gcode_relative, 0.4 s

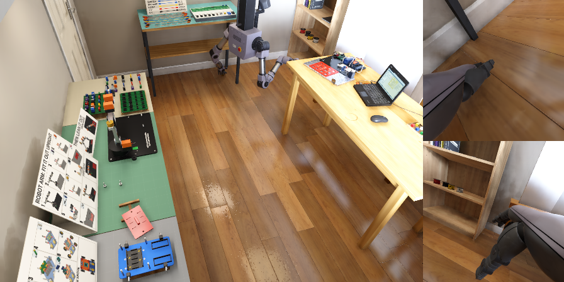R 474 -276 457, 43 27 -86, 90 -22 38, 96, tips 15 -12 123, 26 105 124, 5 106 125, -16 106 122, -40 102 103. L 137 513 14, -1 -29 -96, -61 -75 23, 30, tips 56 -104 74, 30 -143 97, 5 -155 100, -20 -145 97, -44 -122 86. Base. Camera -1720 -2078 1947, 40 61 -69, 84 -54 0

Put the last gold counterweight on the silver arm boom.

T2 G91 G1 X-16.7 Y-8.5 Z1.4 A-0.7 B0.3 C-2.7 S26.1
T2 M100 (middle) 0.0 2.0 2.2
